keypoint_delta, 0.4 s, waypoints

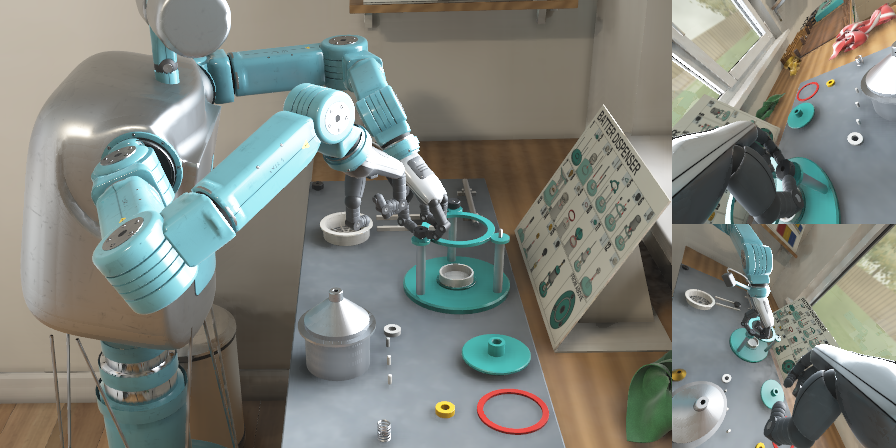R 40 592 1182, 0 100 0, 78 0 62, 13, tips 17 27 106, 17 67 108, 6 43 74. L 125 734 1416, 0 100 1, -73 -1 69, 10, tips 18 -29 106, 18 -64 108, 7 -44 67. Base. Camera 865, -1 45 89, 100 3 0

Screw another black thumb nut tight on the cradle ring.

R500500500503500503496500498t500500500i500500500m500500500 L501501499519500497480500498t500496498i501507497m500500497 B500500500
